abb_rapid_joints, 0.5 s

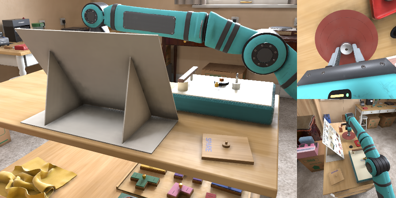R joints 0 47 37 0 96 -80, 1074 5 59, 0 0 -100, -99 17 0, 38. Camera 604 861 341, 30 -88 -36, -95 -32 -2
MoveAbsJ [-0.3,47.3,36.7,-0.1,95.8,-79.8], vmax, fine, tool0;
g_MoveTo 37.7;

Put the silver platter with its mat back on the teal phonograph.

MoveAbsJ [-0.5,34.1,51.8,-0.2,93.8,-79.7], vmax, fine, tool0;
g_MoveTo 1.3;
